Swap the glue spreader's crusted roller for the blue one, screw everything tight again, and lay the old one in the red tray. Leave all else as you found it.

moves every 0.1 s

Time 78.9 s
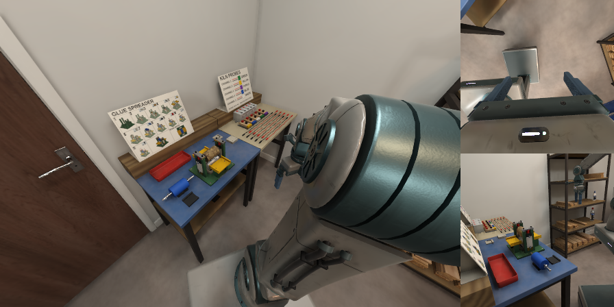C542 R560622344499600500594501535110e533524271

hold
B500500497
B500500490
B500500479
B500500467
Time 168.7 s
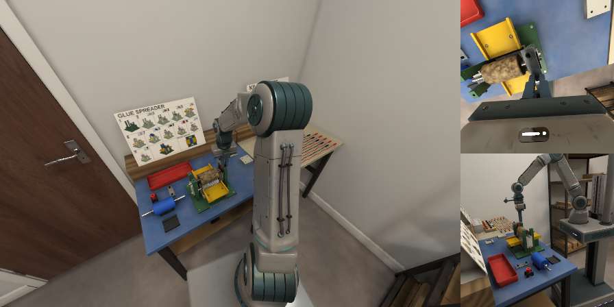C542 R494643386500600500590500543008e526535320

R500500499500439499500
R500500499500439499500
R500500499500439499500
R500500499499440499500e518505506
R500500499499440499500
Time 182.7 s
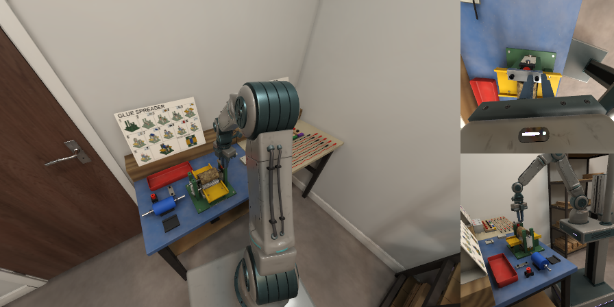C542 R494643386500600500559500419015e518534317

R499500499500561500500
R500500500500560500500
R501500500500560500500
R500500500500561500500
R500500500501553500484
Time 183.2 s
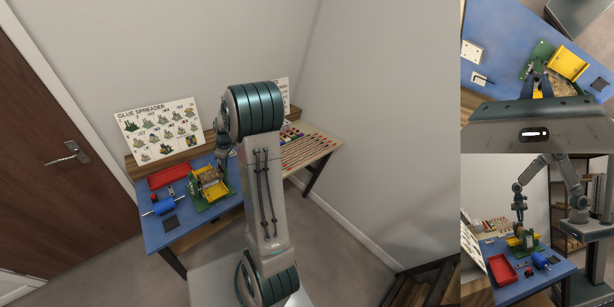C542 R494643386500600499453500412015e512534315

R500500500501511500500
R500500499500466500500e510499502
R500500499499443500500
R500500499499438500500
R500500499500438499500
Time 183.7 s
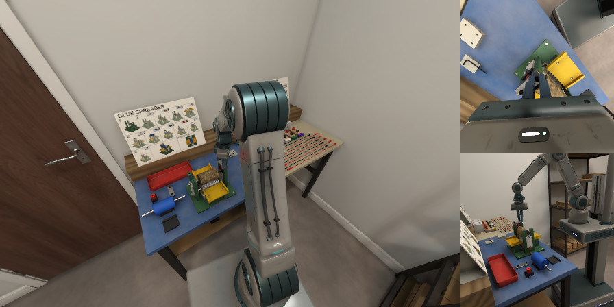C542 R494643386500600500499500400008e515534316

R500500499500439499500
R500500499499439499500
R500500499499439500500
R500500499499439500500
R500500499500439499500
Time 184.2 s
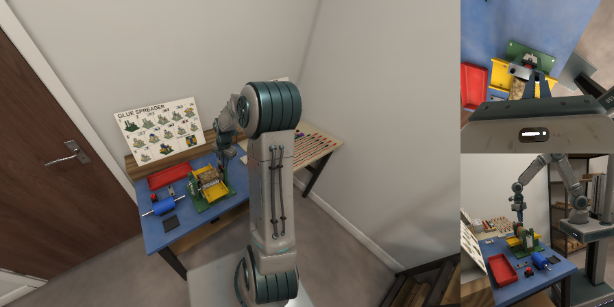C542 R494643386500600500590500456008e520534318

R500500499500440499500e514501504
R500500499499440499500
R500500499499439499500
R500500499500439499500
R500500499500439500500
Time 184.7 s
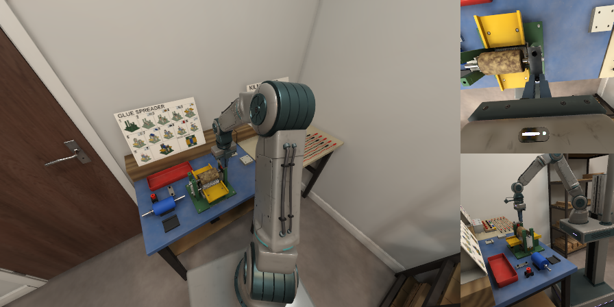C542 R494643386500600501578500562008e527535320

R500500499499439499500
R500500499499439499500
R500500499500440499500e518505506
R500500499500440500500
R500500499499439500500
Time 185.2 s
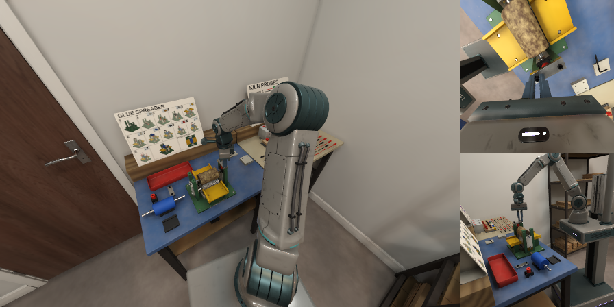C542 R494643386500600500478500598008e535537323

R500500500500439499500
R500500500500439499500
R500499500500439500500
R500498500500444500500
R500498500500465500500
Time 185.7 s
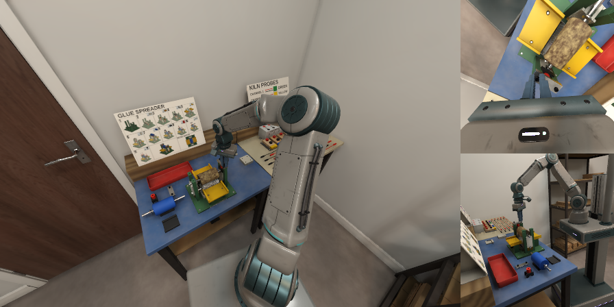C542 R494642386500600500403500524008e544541327

R500499500500487500500
hold
R500500500500500500500
R500500500500500500514
R500500500500500500507
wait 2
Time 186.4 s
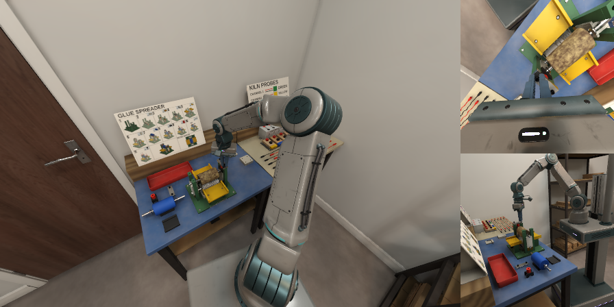C542 R494642386500600500401500513008e546541327

hold
hold
R500499500500502500500
R500494500500511500500
R500489500500523500500
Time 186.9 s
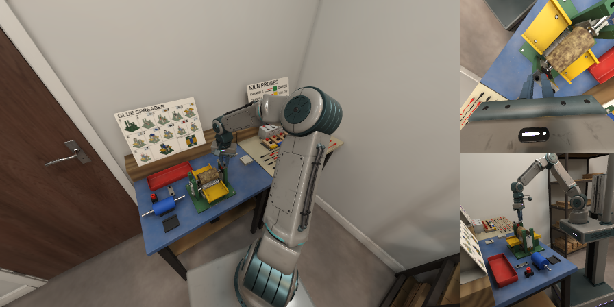C542 R494641386500600500402500519015e545541326

R499490501500538500500
R497494503500549500500
R497498505500555501500e485496497
R497499505500558501525e486497498
R497499505500558501500
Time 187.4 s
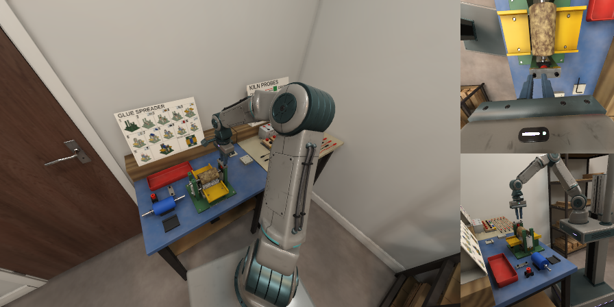C542 R493638388500600500453500588030e537537323

R497498505500558500500
R497498504500558500500
R497499505500558501500
R497499505500557501500
R497501505500554500500
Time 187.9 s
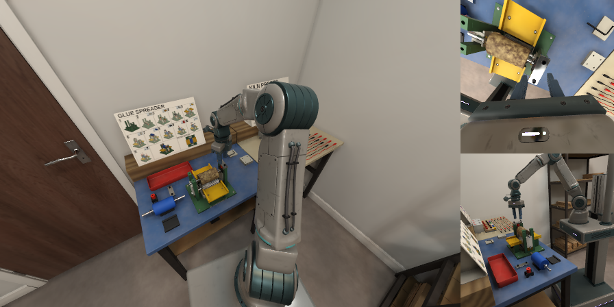C542 R491637390500600500555500584040e528536322

R498508503500540500500
R499516502500525500500
R500518501500512500500
R500515500
R500508500
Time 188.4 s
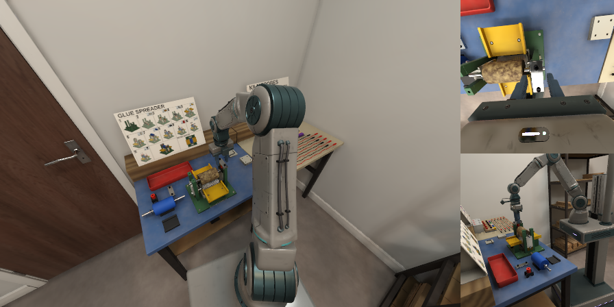C542 R491644391500600500585500553040e525538325

R500503500500499500460
hold
hold
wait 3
R500498500
R500496500
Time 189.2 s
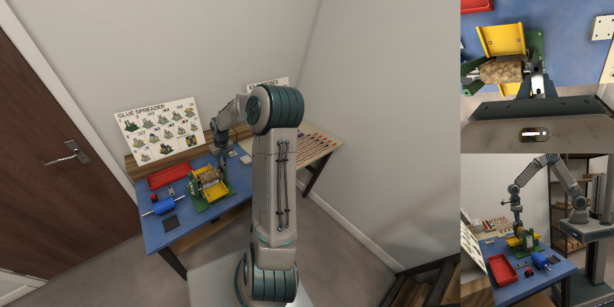C542 R491645391500600500584500554024e525538325

R500496500
R500496500
hold
hold
hold
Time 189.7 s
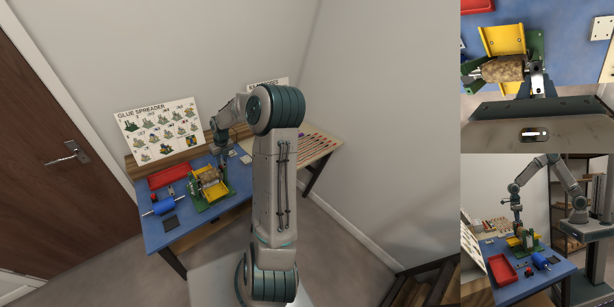C542 R491643391500600500584500554024e525538325

R502489500
R508480500
R527485501
R546499502
R552519503e522502503
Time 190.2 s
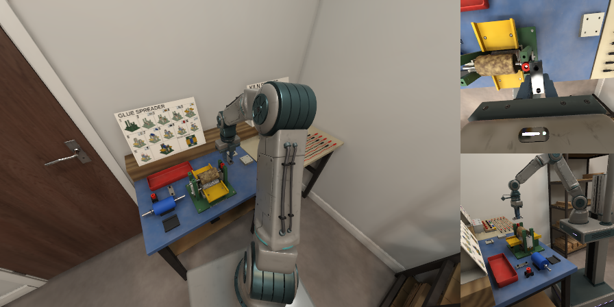C542 R501639392500600500584500554024e529535321

R546534502
R535547502
R527553502
R524555501
R522554501
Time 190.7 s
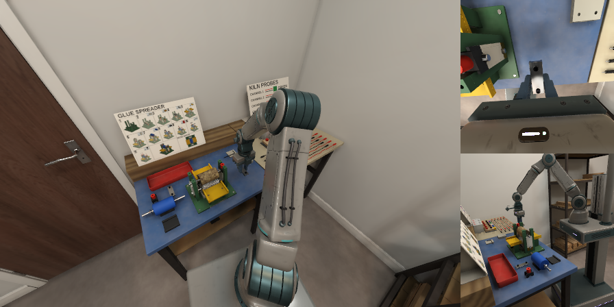C542 R520663393500600500584500554024e537543332

R516550500
R509543500
R504532501
R501522500
R500514500
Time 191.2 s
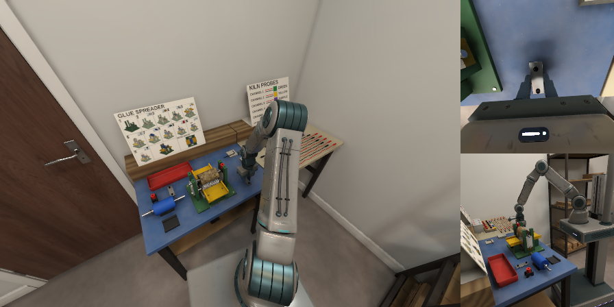C542 R525684394500600500584500554024e538554344

R500510500
R500505500
hold
hold
R500500500
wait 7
R500500500500500500520
hold
